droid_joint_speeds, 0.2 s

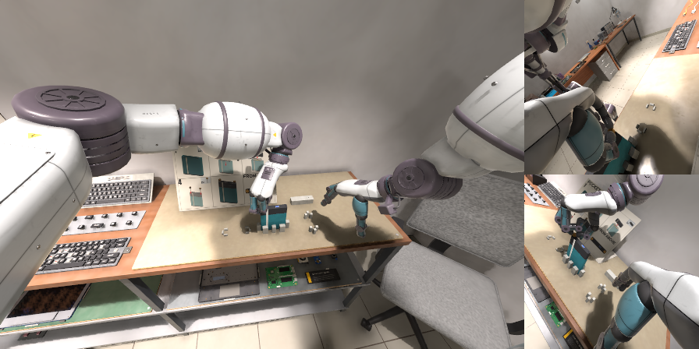R joints 3 147 -23 140 151 20 -24, 491 -368 142, 0 0 -100, 97 23 0, 119, tips 21 -14 152, 30 130 154, 6 130 154. L joints 121 1 -108 81 -57 104 35, 594 -132 133, -1 -2 -100, 76 -65 1, 0, tips 24 -44 132, 28 -71 135, 9 -55 79. Torso joints 474. Camera 203 -23 588, 77 -21 -61, -26 -97 0

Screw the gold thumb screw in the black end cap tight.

[0.00, 0.01, 0.01, 0.00, 0.01, 0.00, 0.00, 0.00, 0.000, 0.000, 0.000, 0.000, 0.000, 0.000, 0.000, 0.000, 0.000, 0.16, -0.09, -0.08, 0.49, -0.92, 0.18, -1.61, 1.00, 0.000, 0.000, 0.000, 0.000, 0.000, 0.000, 0.000, 0.000, 0.000, -0.002]
